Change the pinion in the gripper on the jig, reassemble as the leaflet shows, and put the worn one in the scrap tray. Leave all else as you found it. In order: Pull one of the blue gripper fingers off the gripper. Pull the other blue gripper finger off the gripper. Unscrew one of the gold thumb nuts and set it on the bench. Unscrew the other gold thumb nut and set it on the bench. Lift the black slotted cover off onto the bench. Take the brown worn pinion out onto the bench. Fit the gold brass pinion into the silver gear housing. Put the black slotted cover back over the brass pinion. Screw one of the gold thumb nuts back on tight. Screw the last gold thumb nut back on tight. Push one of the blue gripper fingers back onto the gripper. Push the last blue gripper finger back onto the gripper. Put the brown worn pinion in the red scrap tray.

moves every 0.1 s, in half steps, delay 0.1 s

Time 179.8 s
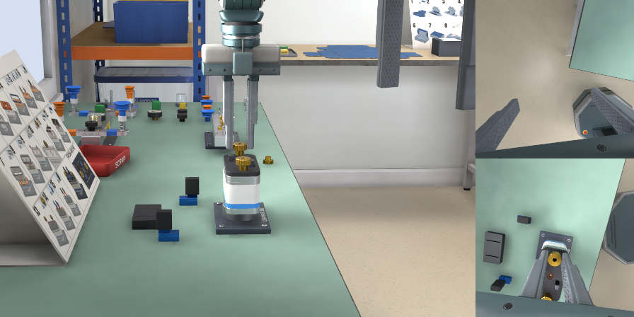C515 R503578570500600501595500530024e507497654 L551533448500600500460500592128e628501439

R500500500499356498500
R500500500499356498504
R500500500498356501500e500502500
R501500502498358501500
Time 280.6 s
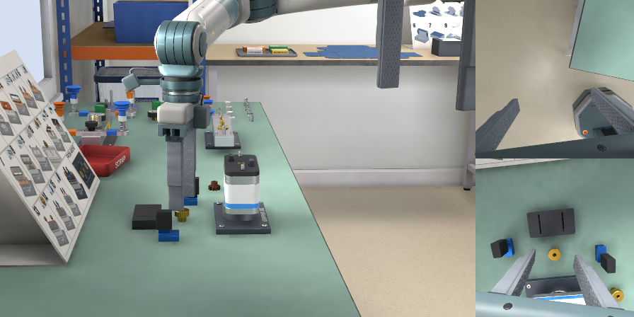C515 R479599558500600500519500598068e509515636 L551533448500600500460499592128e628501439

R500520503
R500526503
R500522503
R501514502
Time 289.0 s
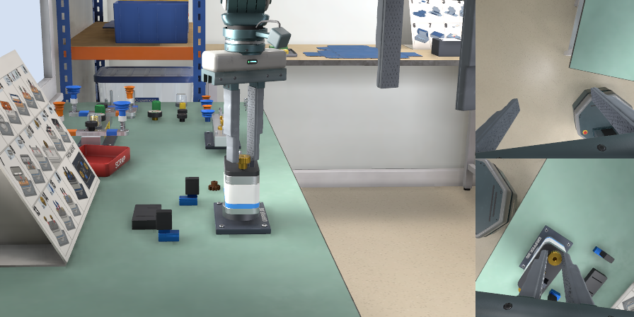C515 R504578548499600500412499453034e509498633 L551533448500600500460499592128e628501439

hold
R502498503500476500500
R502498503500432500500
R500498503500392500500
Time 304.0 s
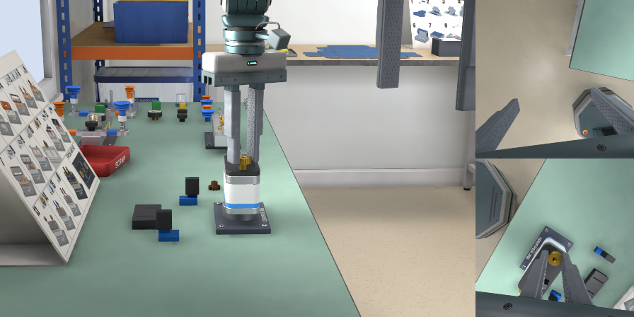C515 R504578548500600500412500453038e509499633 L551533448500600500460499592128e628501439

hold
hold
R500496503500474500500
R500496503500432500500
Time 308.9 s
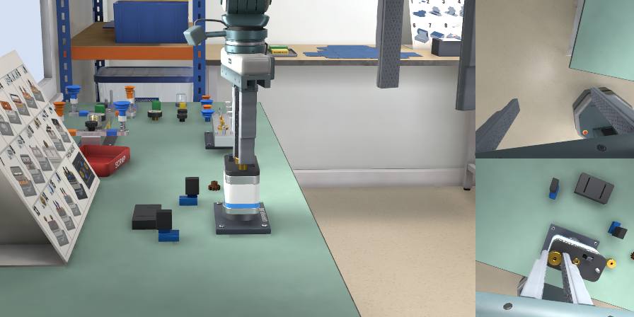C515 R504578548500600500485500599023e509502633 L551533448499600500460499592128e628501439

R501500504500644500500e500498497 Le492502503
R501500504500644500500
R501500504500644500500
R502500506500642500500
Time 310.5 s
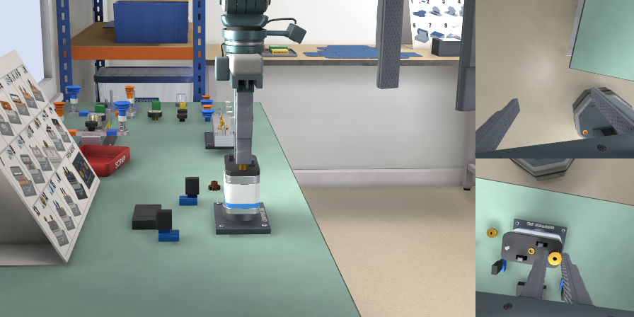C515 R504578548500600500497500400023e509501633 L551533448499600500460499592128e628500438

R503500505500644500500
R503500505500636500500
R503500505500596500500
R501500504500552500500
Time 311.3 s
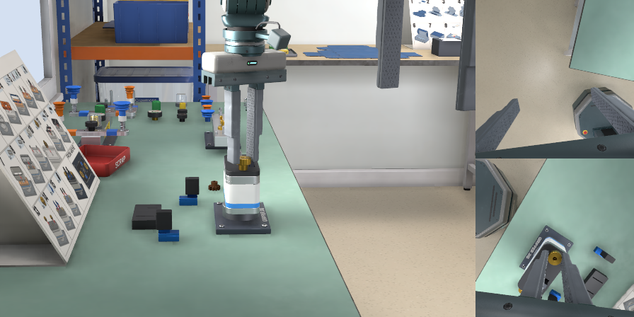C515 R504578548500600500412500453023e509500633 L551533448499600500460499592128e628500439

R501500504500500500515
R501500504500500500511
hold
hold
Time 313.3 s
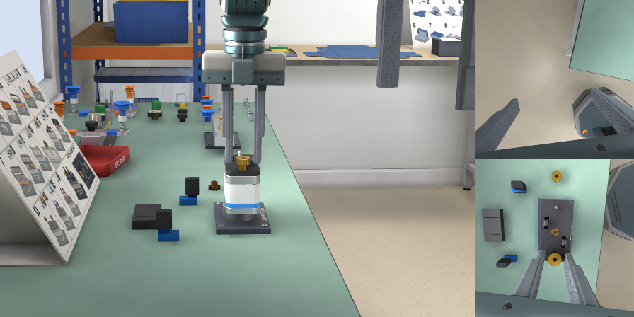C515 R504578548500600500599500514034e509501633 L551533448499600500460499592128e628500438

R501498502500358500500
R501498502500358500500
R501498502500356500500
R500498503500356500500
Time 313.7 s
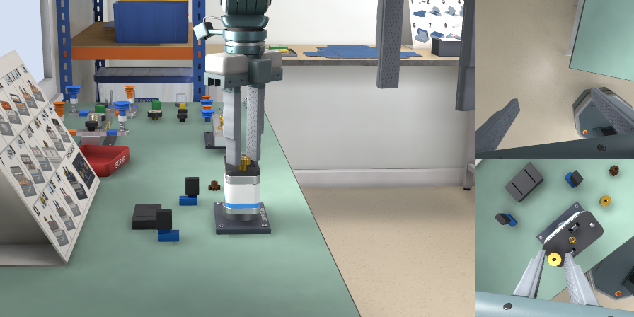C515 R504578548500600500556500583034e509502633 L551533448500600500460499592128e628500438

R500498503500358500500
R500498503500358500500e500502497
R501498502500358500500
R502500503500358500500
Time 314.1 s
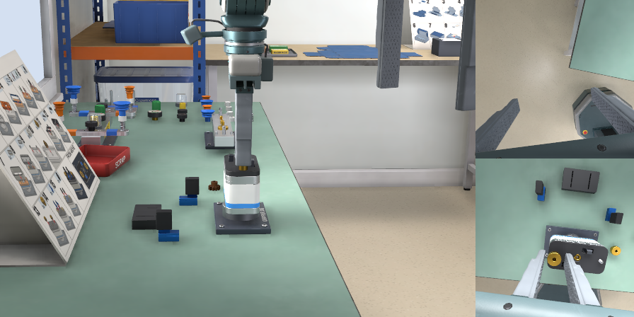C515 R504578548500600500477500597034e509502633 L551533448499600500460499592128e628500438

R502500503500358500500
R502498503500356500500
R501498502500382500500
R501498502500426500500
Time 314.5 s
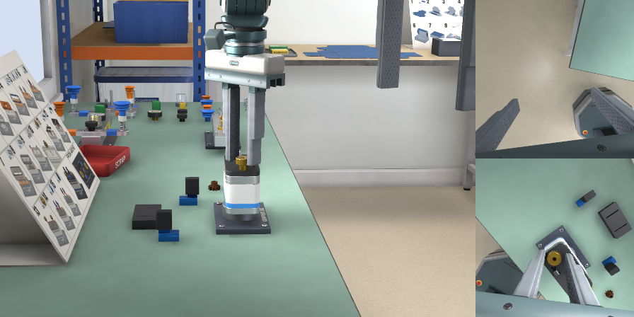C515 R504578548500600500414500551034e509503633 L551533448500600500460499592128e628500438

hold
hold
hold
hold
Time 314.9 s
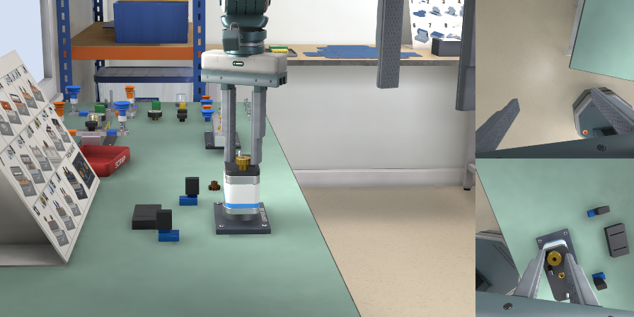C515 R504578548500600500408500538034e509503633 L551533448500600500460499592128e628500438

R501498502498500501495
hold
R502498503500500500495
hold
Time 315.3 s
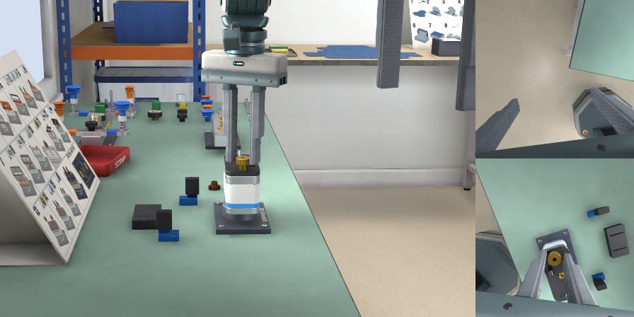C515 R504578548500600500408500538025e509503633 L551533448500600500460499592128e628500438

R501498504500500500495
hold
R501498504500508500495
R502498503500546500500
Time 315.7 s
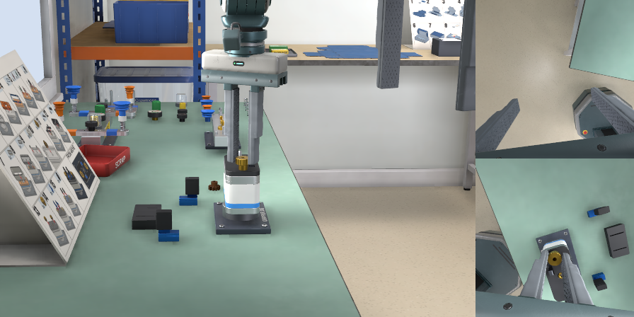C515 R504578548500600500408500538024e509503633 L551533448500600500460499592128e628500438

R502498503500590500504e500498493
R502498503500622500500
R501498502500636500500
R501498502500642500500
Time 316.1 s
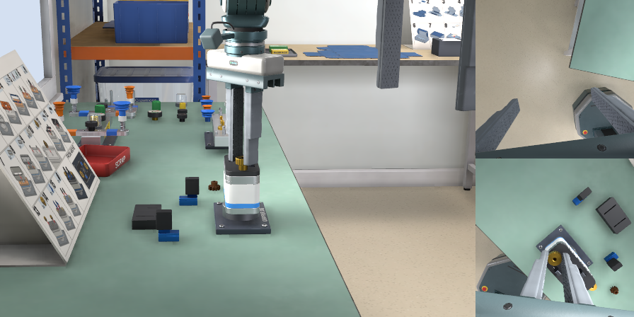C515 R504578548500600500438500578024e509502633 L551533448500600500460499592128e628500438

R502498503500642500500
R501498504500642500500e500498497 Le492502503
R501498504500642500500
R501498504500644500500
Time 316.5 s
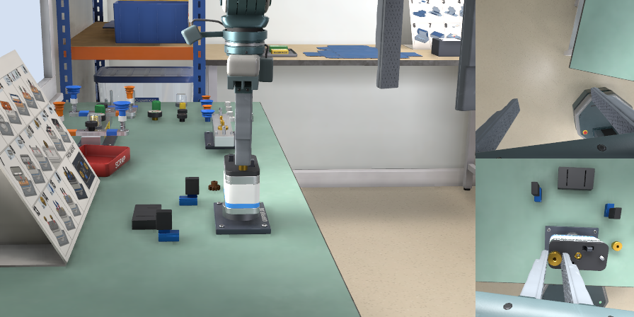C515 R504578548500600500526500597024e509502633 L551533448500600500460500592128e628500438

R501498504500644500500
R501500504500642500500
R501500504500642500500
R501500504500642500500
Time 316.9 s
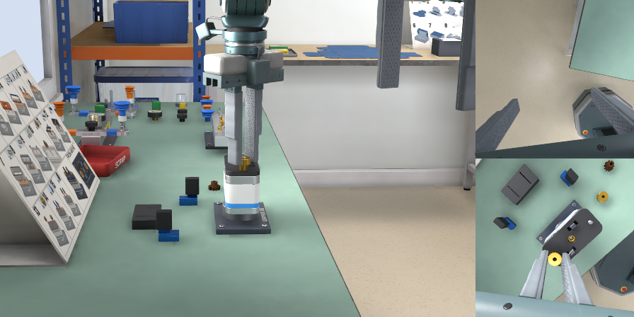C515 R504578548500600500589500546024e509502633 L551533448499600500460499592128e628500439

R501498504500644500500e500498497
R501500504500644500500 Le490506503
R501500504500644500500
R501500504500642500500
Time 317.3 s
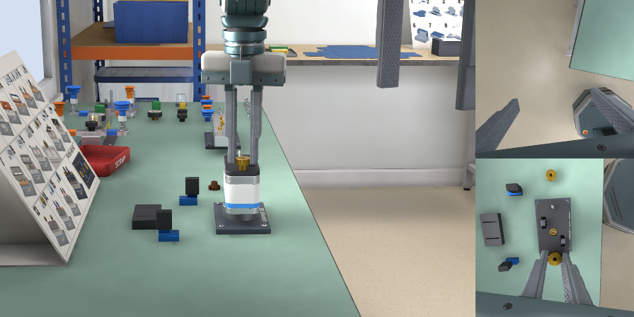C515 R504578548500600500597500475024e509501633 L551533448500600500460499592128e628500438

R501500504500642500500
R502500503500642500500e501498494
R502500503500644500500
R501498502500644500500
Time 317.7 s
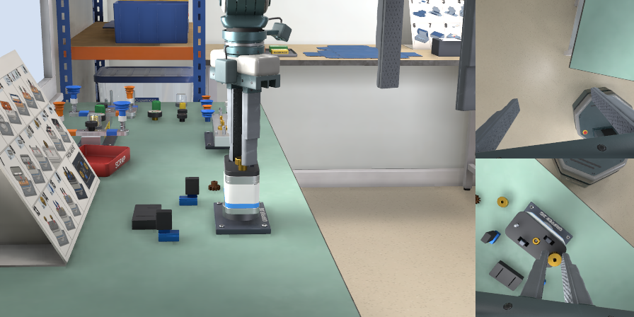C515 R504578548500600500538500408023e509501633 L551533448500600500460499592128e628501439

R500498503500644500500
R500498503500644500500
R501500504500644500500
R501500504500644500504e501496494
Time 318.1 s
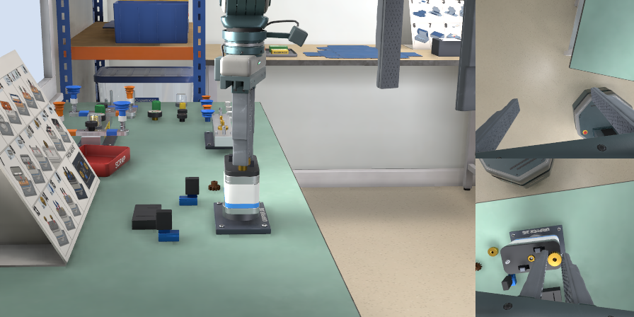C515 R504578548500600499458499409024e509501633 L551533448500600500460499592128e628501439

R502500503500636500500
R502498503502600499500
R502498503
hold
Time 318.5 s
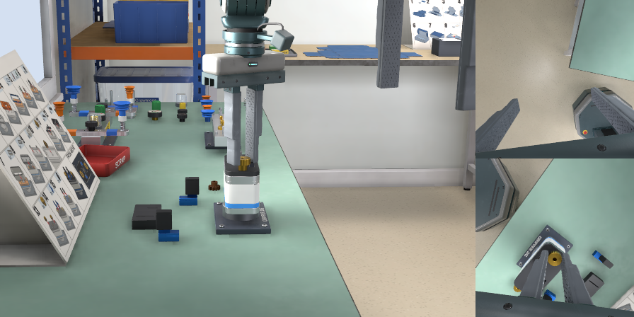C515 R504578548500600500414500448024e509500633 L551533448499600500460499592128e628501439

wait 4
R502498503
hold
hold
R502498503500502500514
R502498503500502500511
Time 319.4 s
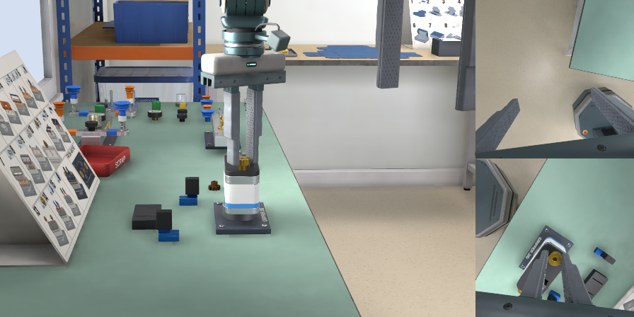C515 R504578548500600500412500452023e509500633 L551533448500600500460499592128e628501439

hold
hold
R501488502
R502472503
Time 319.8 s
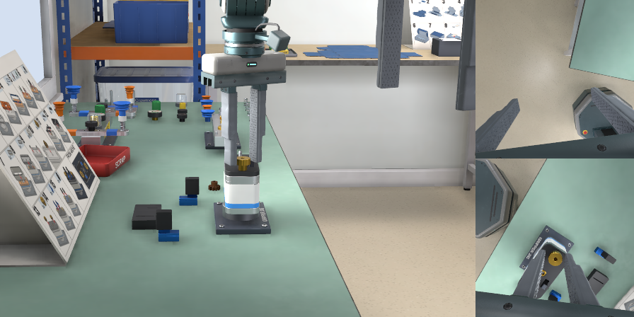C515 R504578548500600500412500453034e509500633 L551533448500600500460499592128e628501439

R501456512498490501500
R500448524498474501500
R498452546500448500500
R497460564500418500500
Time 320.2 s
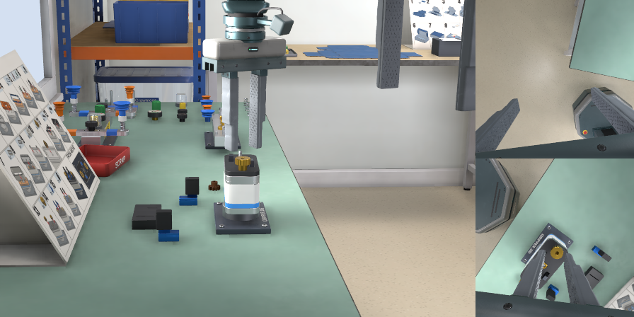C515 R504572550500600500416499445034e508497635 L551533448500600500460499592128e628501439

R496472580500394500500
R497484588500380500500
R498498593502374499500
R498512593502372499500e501512583
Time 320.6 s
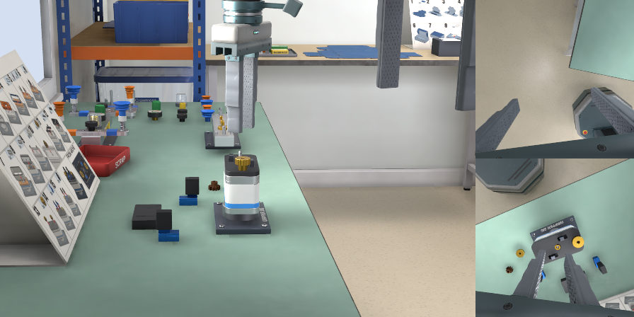C515 R503568565500600499471499404034e507495650 L551533448499600500460499592128e628501439

R497526588502372499500e503518579
R496538584500372500500e505524575
R498550576500370500500e506532570
R497560568500370500500e506536557
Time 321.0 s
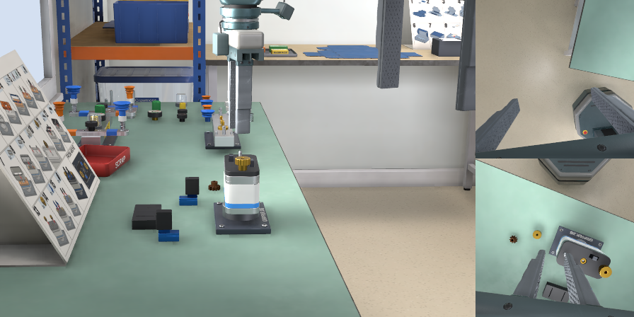C515 R502573579500600500544500410034e508498664 L551533448499600500460499592128e628501439

R499570557500370500500
R500578544500372500500
R500582534500380500500
R500582524500392500500
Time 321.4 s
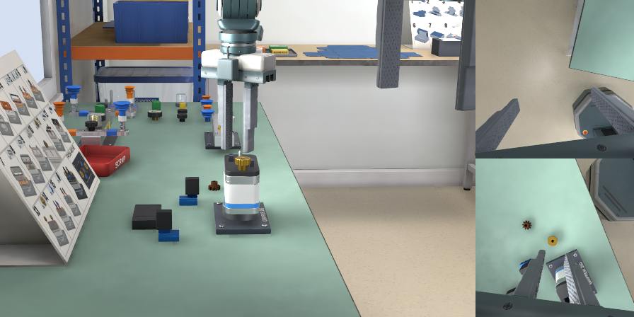C515 R502586587500600500593500464034e509505671 L551533448500600500460499592128e628501439

R502574516500418500500
R500562510500450500500e501530494
R501544504498476501500e501520494
R500524503
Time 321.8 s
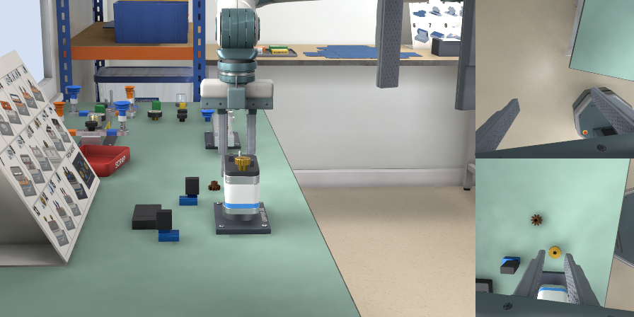C515 R502597589500600500600500500034e509511672 L551533448500600500460500592128e628501439

hold
hold
hold
hold
hold
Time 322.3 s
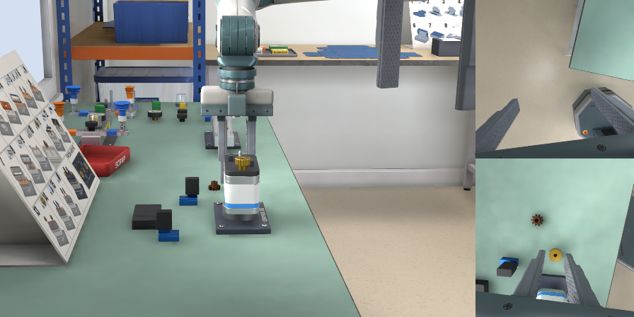C515 R502599589500600499600500501034e510511672 L551533448500600500460500592128e628501439

R503498500
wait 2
R503510500501500502504
R503520500
R503526500
R503524500500500500500
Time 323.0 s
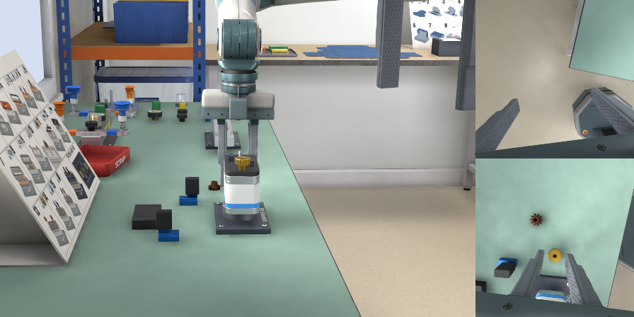C515 R502602589499600500600501501038e510513671 L551533448500600500460500592128e628501439

R503516500
hold
hold
hold
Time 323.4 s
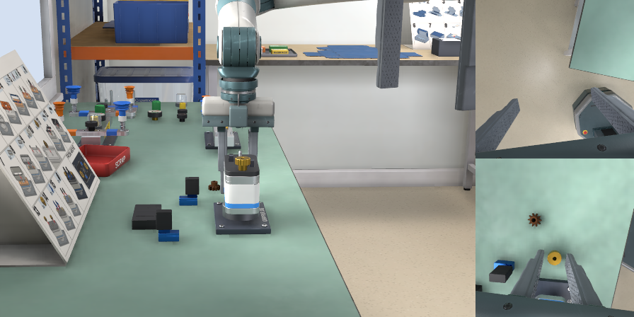C515 R502604589500600500600500501038e510514671 L551533448500600500460500592128e628501439

R501498502500500500495
hold
R501498502500500500495
hold
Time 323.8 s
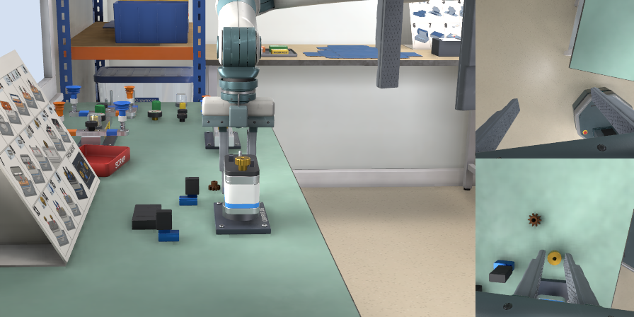C515 R502604589500600500600500501028e510514671 L551533448500600500460500592128e628501439

R501498502500500500495
hold
R501498502500500500495
hold
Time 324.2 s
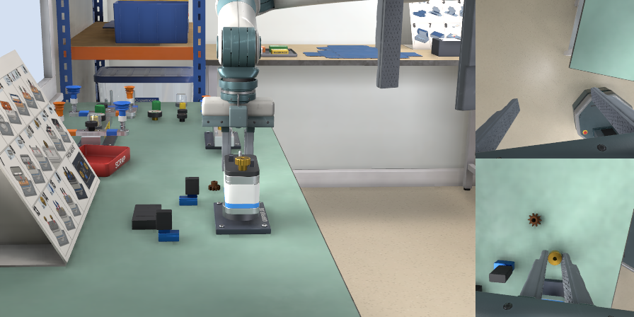C515 R502604589500600500600500501024e510514671 L551533448500600500460500592128e628501439

R501496502500498500495
R501482502500492500500
R501466502500482500500
R502452499500452500500
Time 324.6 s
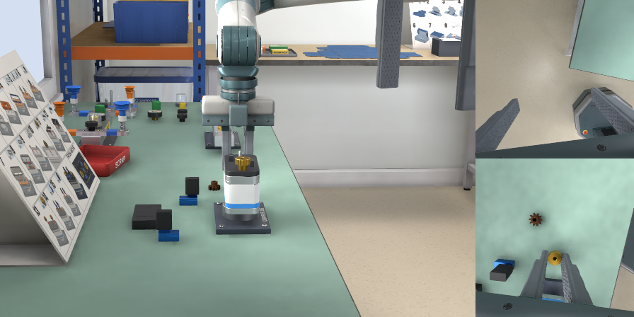C515 R502602589500600500600500505023e510513671 L551533448500600500460500592128e628501439

R502444499500422500500
R502438496500394500500
R501436494500380500504e497456495
R503436490500374500500
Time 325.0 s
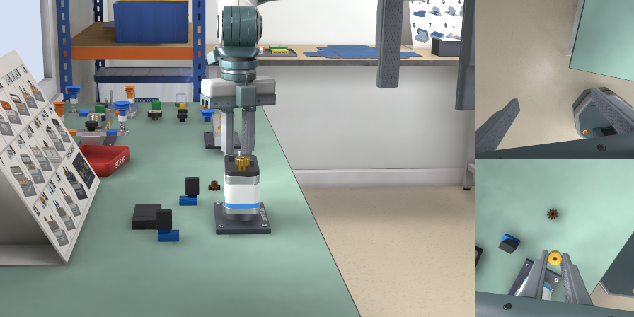C515 R502592588499600500583500555023e509507671 L551533448500600500460500592128e628501439

R503434488500370500500
R502434482502370499500
R501436477502368499500
R503442473502368499500e496470466
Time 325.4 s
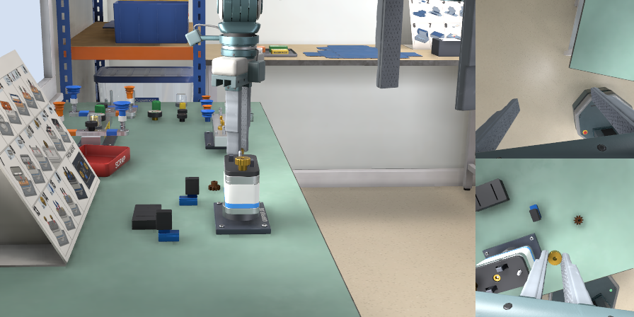C515 R502581585500600500523500597023e509501669 L551533448500600500460500592128e628501439

R504444468500368500500e496472466
R505448462500370500500e496474464
R506454457500372500500e496478456
R505466452500376500500
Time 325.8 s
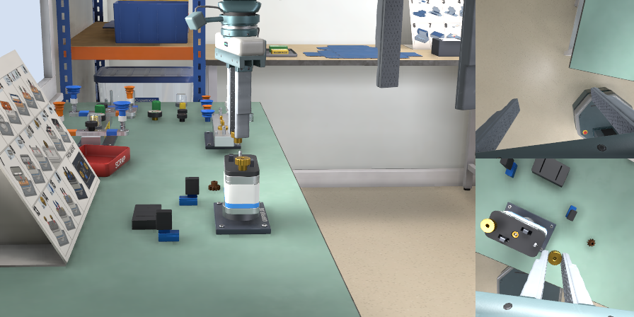C515 R502574580500600500457500590023e508497665 L551533448499600500460500592128e628501439

R504478450498384501500
R504498460498408501500
R503512470498436501500
R502522486500464500500
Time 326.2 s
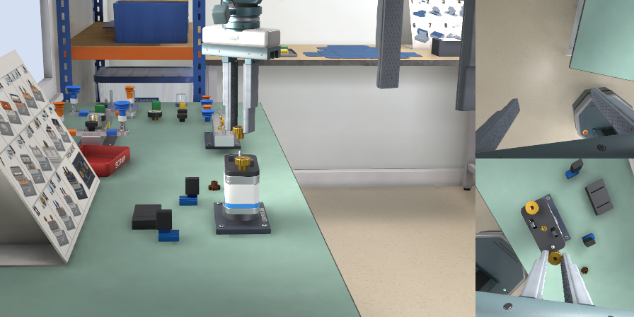C515 R503571571500600500411500545023e508496656 L551533448500600500460499592128e628501439

R503522493
R502516499
R501508502498498501500
hold
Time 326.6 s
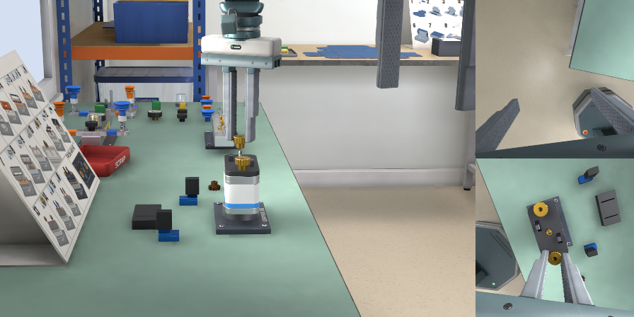C515 R503574570500600500408500538023e507498655 L551533448500600500460499592128e628501439

hold
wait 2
R502500503
R502502506
R502504506
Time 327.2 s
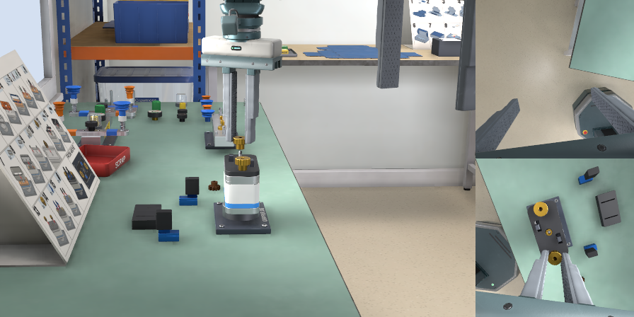C515 R503575570500600500407500538023e507498655 L551533448500600500460499592128e628501439

R501504504
R502506503
R501506502
R501504502
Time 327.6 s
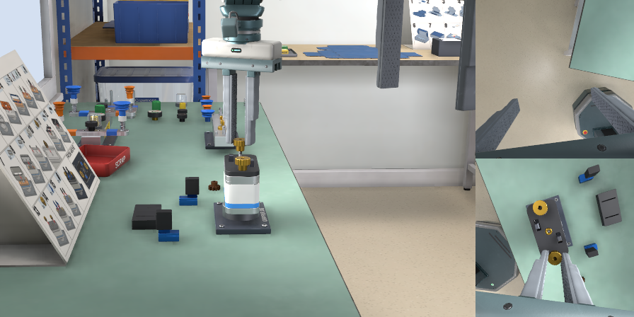C515 R503576571500600500407500538023e507499655 L551533448500600500460499592128e628501439

R501502502
hold
hold
hold
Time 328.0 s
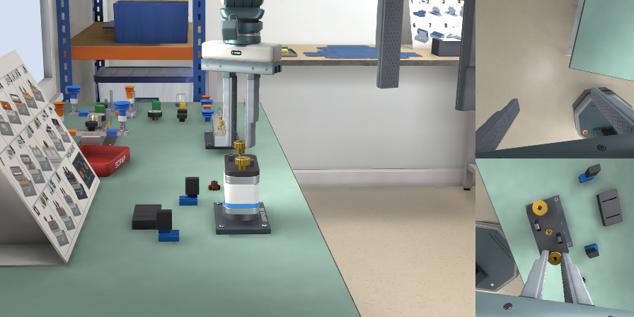C515 R503577570500600500407500538023e507499655 L551533448500600500460499592128e628501439

R501502502
R501504502
R501504502
R501502502500508500500
R500502503500546500500
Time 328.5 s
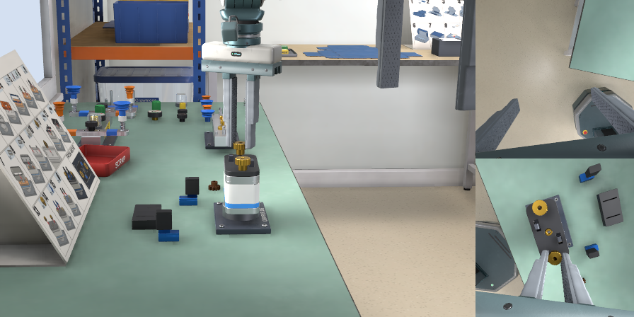C515 R503577570500600500408500538023e507500655 L551533448499600500460499592128e628501439

R500502503500590500500e500498493
R500502503500622500500
R500502503500638500500
R500502503500642500500
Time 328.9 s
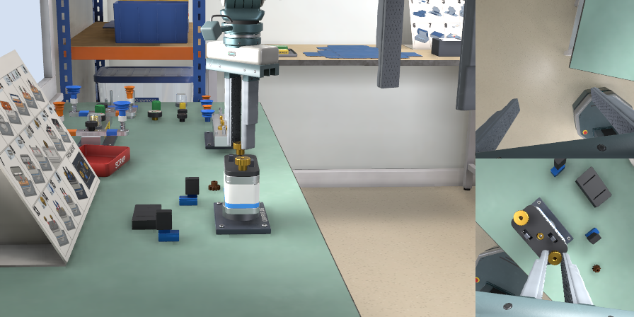C515 R503577570500600500445500584023e507499655 L551533448499600500460499592128e628501439

R500502503500644500500
R500502503500644500500e500498493
R498502504500644500500
R499502506500644500500
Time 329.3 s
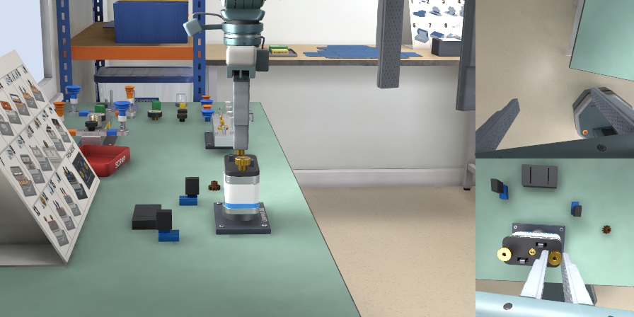C515 R503577570500600500524500597023e507499655 L551533448499600500460499592128e628501439

R499502506500644500500
R499502506500646500500e500500500
R499502506500646500500
R499502506500644500500
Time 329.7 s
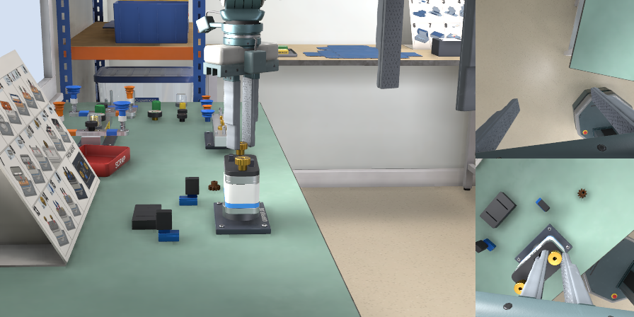C515 R503577570500600500588500547023e507498655 L551533448500600500460499592128e628501439

R500502507500644500500
R500502507500644500500e500498493
R502502506500644500500
R502502506500644500500
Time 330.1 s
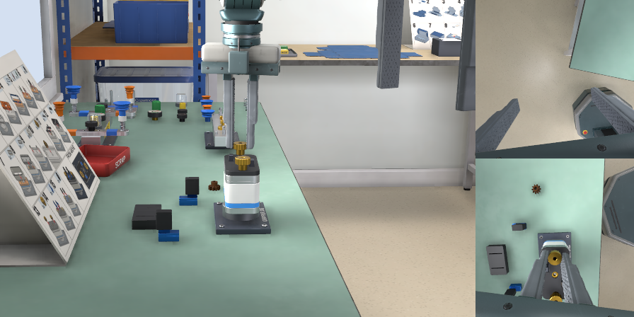C515 R503577570500600500597500477023e507498655 L551533448500600500460499592128e628501439

R502500506502644499500
R502500506502644499500e500500493
R502500506502646499500
R503500505500646500500
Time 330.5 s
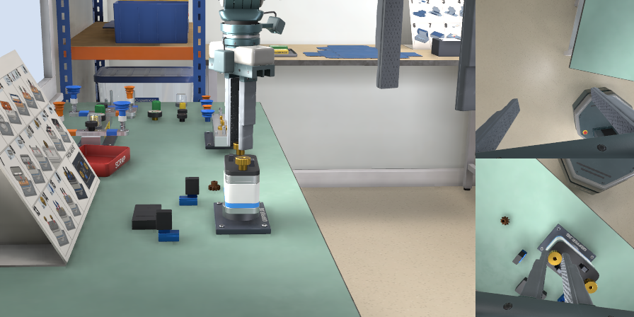C515 R503577570500600500539500408023e507497655 L551533448500600500460499592128e628501439

R503502505500644500500e500494497
R503502505500644500500
R503502505500644500500
R502502503502644499500
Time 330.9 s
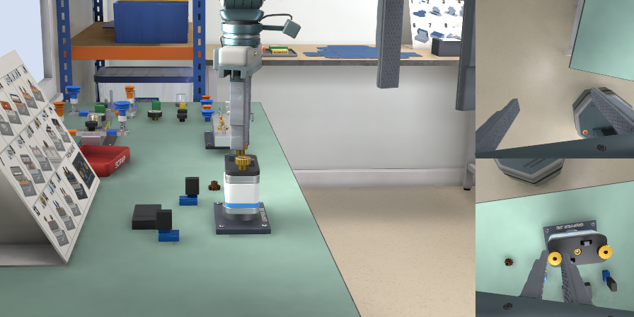C515 R503577570500600500458499409023e507496655 L551533448499600500460499592128e628501439

R502502503500636500500
R502502503500596500500
R502500503500552500500
hold
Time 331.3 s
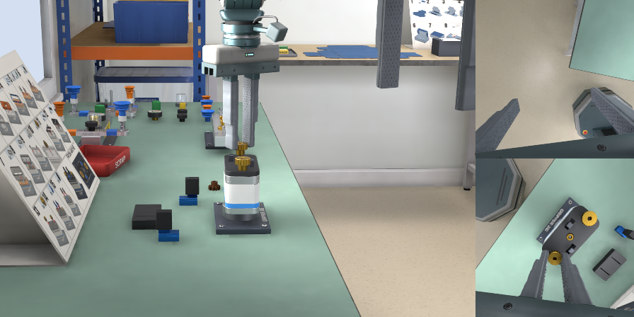C515 R503577570500600500415500448023e507496654 L551533448500600500460499592128e628501439

hold
hold
hold
R504502502500502500514
